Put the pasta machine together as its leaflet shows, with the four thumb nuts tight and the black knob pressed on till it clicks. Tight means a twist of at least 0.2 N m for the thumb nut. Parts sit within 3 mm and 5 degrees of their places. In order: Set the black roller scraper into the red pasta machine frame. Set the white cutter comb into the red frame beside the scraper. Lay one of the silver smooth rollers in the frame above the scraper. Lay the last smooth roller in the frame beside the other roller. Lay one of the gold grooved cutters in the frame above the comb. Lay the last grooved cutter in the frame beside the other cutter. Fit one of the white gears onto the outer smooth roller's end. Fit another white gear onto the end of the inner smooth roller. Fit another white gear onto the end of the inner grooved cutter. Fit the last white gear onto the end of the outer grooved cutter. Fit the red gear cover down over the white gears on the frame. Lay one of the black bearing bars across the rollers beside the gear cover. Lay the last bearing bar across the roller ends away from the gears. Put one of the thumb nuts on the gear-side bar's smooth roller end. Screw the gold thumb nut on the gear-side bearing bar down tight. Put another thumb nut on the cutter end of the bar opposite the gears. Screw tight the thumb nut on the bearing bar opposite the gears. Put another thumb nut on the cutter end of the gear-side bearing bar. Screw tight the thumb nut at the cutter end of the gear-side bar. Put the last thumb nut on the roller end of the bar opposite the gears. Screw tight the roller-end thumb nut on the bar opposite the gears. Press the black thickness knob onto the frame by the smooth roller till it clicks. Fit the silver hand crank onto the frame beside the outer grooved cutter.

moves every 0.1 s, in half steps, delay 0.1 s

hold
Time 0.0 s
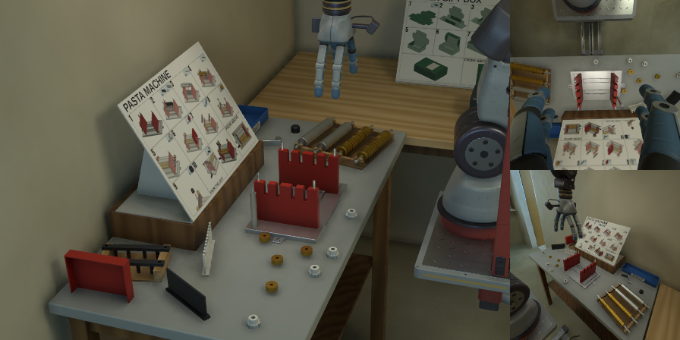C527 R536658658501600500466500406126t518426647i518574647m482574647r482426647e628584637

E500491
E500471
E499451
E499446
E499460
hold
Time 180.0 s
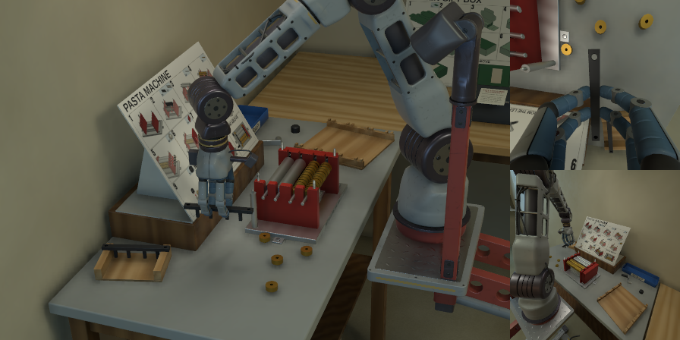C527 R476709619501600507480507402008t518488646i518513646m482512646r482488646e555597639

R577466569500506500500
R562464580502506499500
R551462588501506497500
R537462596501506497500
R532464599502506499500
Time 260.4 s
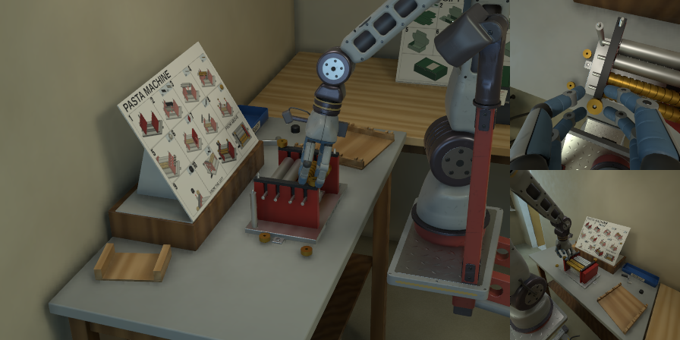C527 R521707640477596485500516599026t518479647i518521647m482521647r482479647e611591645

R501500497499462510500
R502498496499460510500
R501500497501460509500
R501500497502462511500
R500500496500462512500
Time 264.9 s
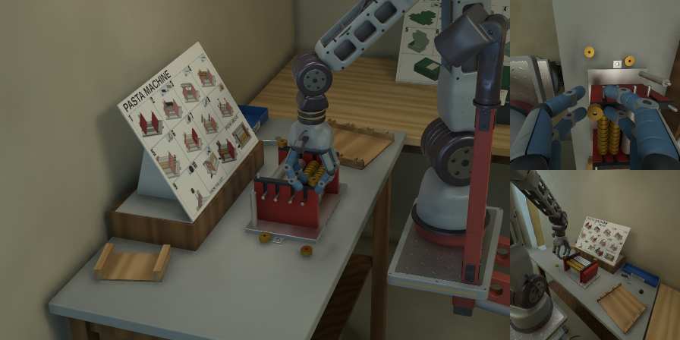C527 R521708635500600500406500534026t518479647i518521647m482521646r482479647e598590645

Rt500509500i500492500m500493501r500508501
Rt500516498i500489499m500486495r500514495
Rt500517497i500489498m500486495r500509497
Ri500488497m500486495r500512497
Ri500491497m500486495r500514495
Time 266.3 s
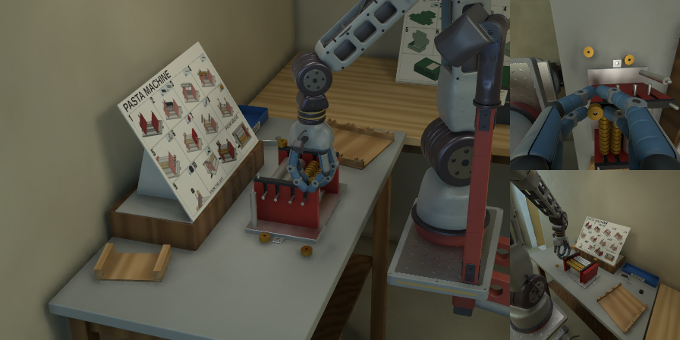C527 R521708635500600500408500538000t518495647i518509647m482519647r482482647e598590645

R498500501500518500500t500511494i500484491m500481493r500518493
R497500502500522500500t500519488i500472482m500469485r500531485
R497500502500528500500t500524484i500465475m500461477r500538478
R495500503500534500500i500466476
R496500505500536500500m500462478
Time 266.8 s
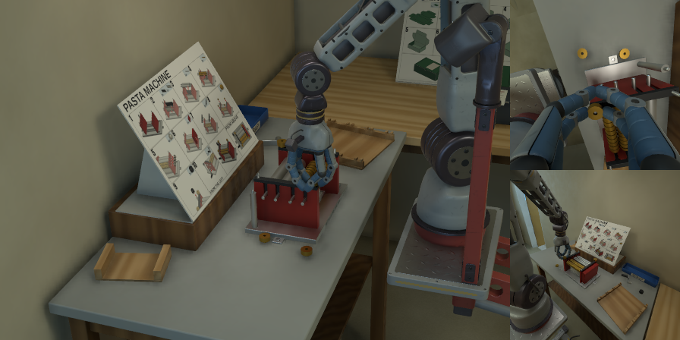C527 R520708636500600500418500557000t518497645i518506646m482518647r482483646e597590645

R496498505500536500500
R500500496500488500500
R499500494
hold
Rr500536479
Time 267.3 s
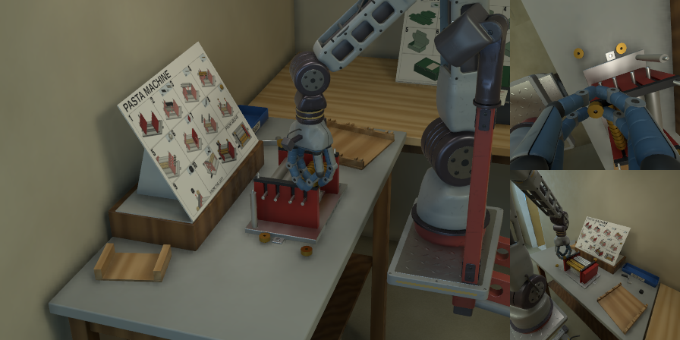C527 R521708637501600500421500561000t518497645i518506646m482517646r482484646e597590645

hold
Rt500520487i500469479m500466481r500534481
R495498496t500506494i500484490m500479490r500520490
Rt500488500i500506499m500497498r500502498
Rt500482501i500516501m500505500r500494500
R497498495498492501500t500484502i500517502m500506500r500494500
R501500495500478500500t500491502i500512502r500494501
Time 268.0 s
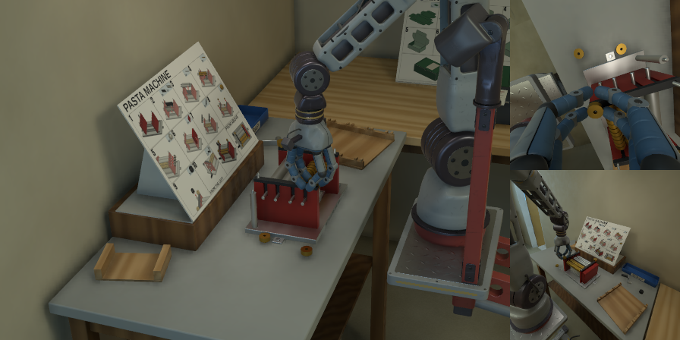C527 R520708636500600500420500560016t518483645i518515645m482520646r482480646e596590645

R505502497500466500500r500497501
R505502497500462500500m500500501r500500501
R505500497500460500500m500499500r500501500
R505500497500460500500m500499500
R506500499500468500500
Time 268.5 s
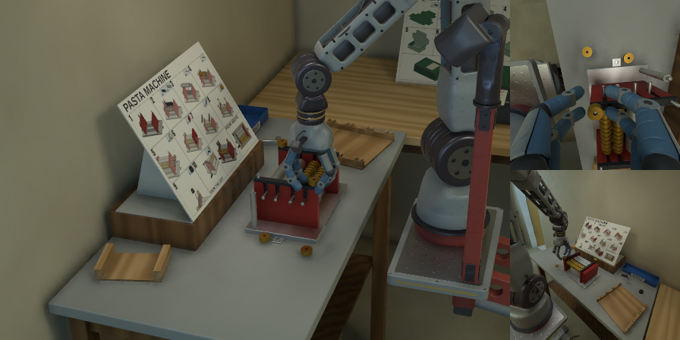C527 R521708635500600500406500533029t518477647i518522647m482523647r482477647e598590645

R503500501500484500500
hold
hold
hold
Rt500514500i500491500m500492501r500508501
Rt500516498i500490499m500486495r500514495
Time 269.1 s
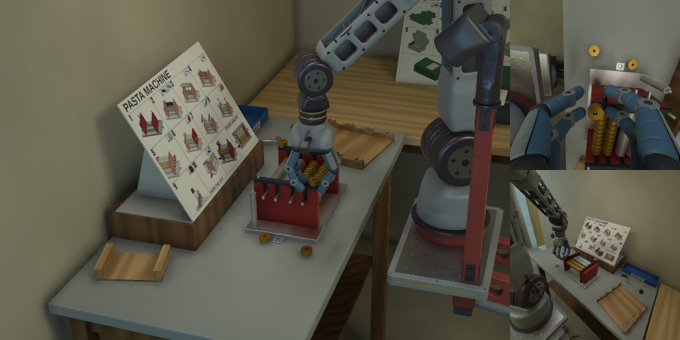C527 R522708635500600500403500523029t518477647i518522647m482523647r482477647e598590645

Rt500517497i500489498m500486495r500514495
Ri500489497m500492500r500514495
Ri500489497m500486494r500514494
hold
hold
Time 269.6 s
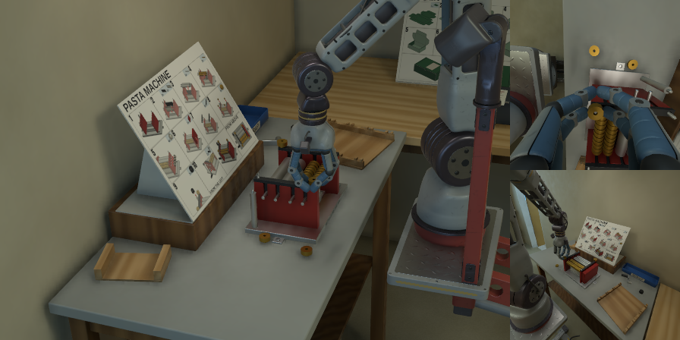C527 R522708635500600500403500523000t518496645i518508645m482518647r482483646e598590645

hold
Rm500486495r500514495
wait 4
R500496500
hold
hold
hold
R499496498500506500500t500500501i500500501m500501500r500499500
R497496499500512500500t500501501i500498501
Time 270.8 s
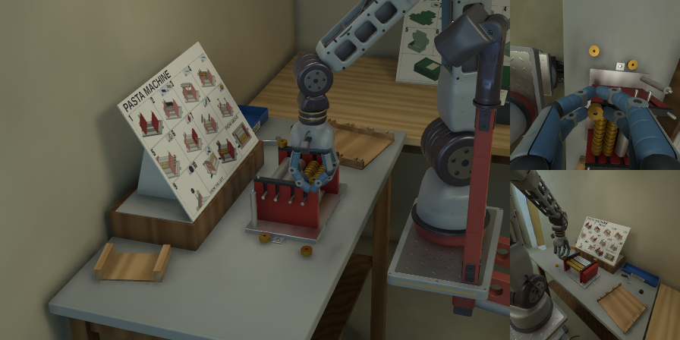C527 R522708635500600500403500524000t518495645i518508645m482518646r482482646e598590645

R497498499501514502500t500501501i500498501
R498500501500514500500i500496500
R498500501500518500500t500503499i500495498m500495499r500505499
R497500502500522500500t500511494i500484492m500483494r500517494
R497500502500528500500t500520488i500472483m500471486r500529486
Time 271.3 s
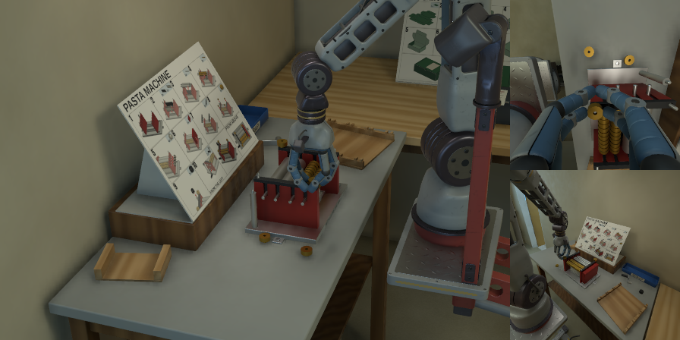C527 R521708635500600500407500537000t518495647i518507647m482518646r482482646e598590645

R495500503500534500500t500525484i500466476m500464480r500536480
R495500503500536500500i500466476r500536480
R495500503500536500500t500523485
R497500502500528500500
R502500499500492500500r500536480
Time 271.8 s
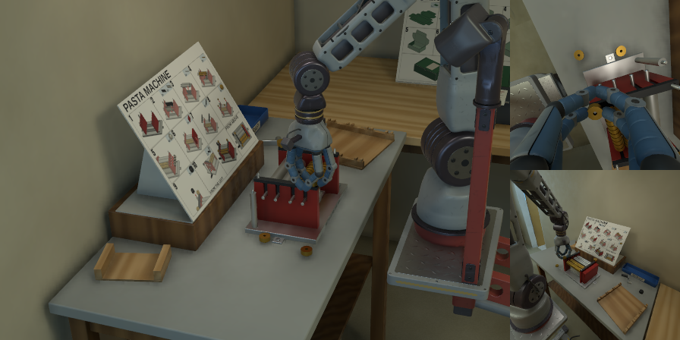C527 R520708636500600500423500563000t518497645i518506646m482517646r482482646e596590645

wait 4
Rt500522486i500467478m500466481r500535481
R500498500t500512492i500479487m500475488r500525488
Rt500493499i500501497m500493497r500507497
R500496500t500482501i500516501m500506501r500495501
R499482498498500501500t500482502i500518502m500507501r500493501
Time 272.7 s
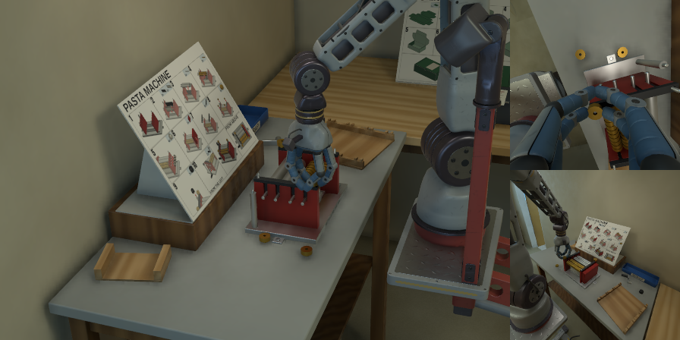C527 R520708636500600500418500557000t518494645i518506645m482518646r482482646e597590645

R498468492497494499500m500507501r500493501
R498468480493484500500m500503500r500496500
R496478470488476500500r500499500
R495486464487470501500r500501500
R494494462485466502500
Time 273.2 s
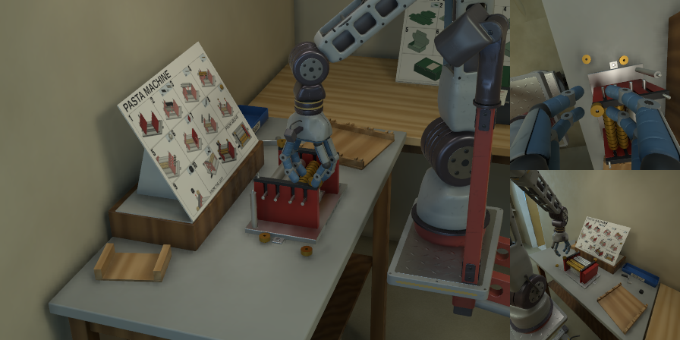C527 R520702632500600495413502548031t518477647i518523646m482524647r482475647e600590645

R495502464484466500500
R494506466484466500500
R495512471484466500500
R497518474484466500500
R497524479484466500500
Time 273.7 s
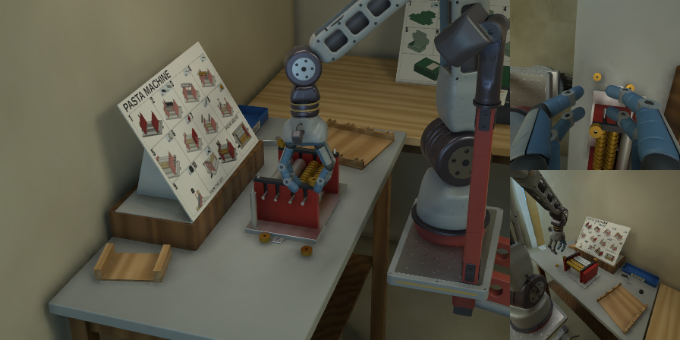C527 R518702622503598482402506519031t518477647i518524647m482524647r482476647e596590645

R497528483484466500500
R498532488483466503500
R498538488483466503500
R498540489484466500500
R498542492484466500500
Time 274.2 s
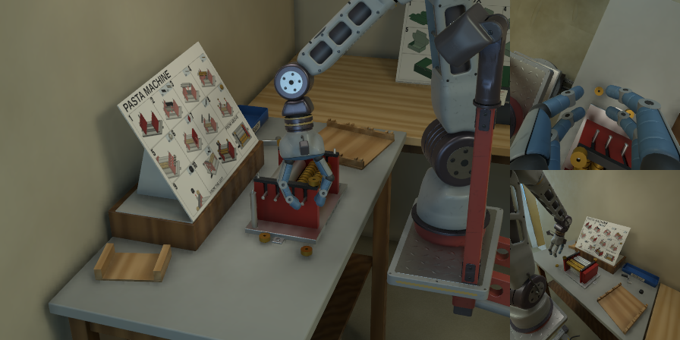C527 R518711617511594468401506484031t518477647i518524647m482524647r482476647e582592644

R498544492485466502500
R498548492485466502500
R496552493487470501500
R497552495488474500500
R501546497493484500500
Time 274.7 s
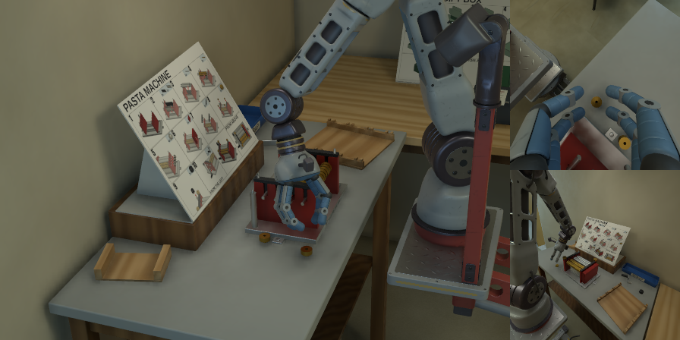C527 R518722615520590461409502458031t518477647i518524647m482524647r482476647e568595643

R502536499497492499500
R500520500
hold
hold
hold
R502510499
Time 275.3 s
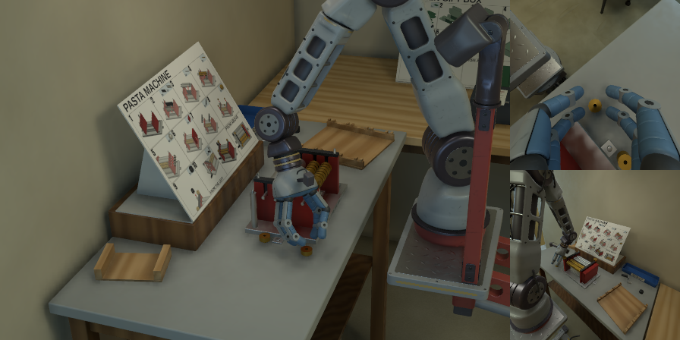C527 R518729614523588459413500451031t518477647i518524647m482524647r482476647e559598643

R502522496
R503532494498498501500
R503532494
R502526496501500502500
R502516499
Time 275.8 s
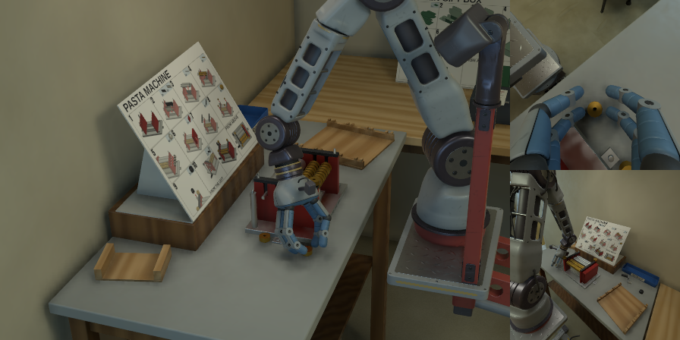C527 R518735613523588459413500450031t518477647i518524647m482524647r482476647e555600642

R502508499
hold
Rm500499500
hold
Rt500502500i500498500r500501501
R501502497t500506499i500495500m500496500r500504500
R501498497
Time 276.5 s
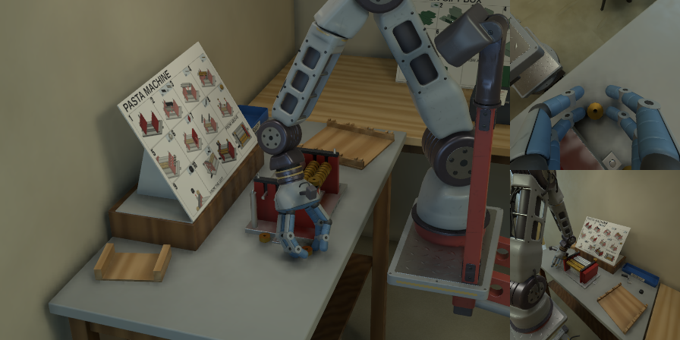C527 R518736613523589460413500450029t518478647i518523647m482524646r482477646e554601642

Rt500505500i500495500m500496500r500504500
R500500500t500504500i500495500m500496500r500504500
Rt500504500i500495500m500496500r500504500
Rt500504500i500495500m500501500r500499500
Rt500504500i500495500m500501500
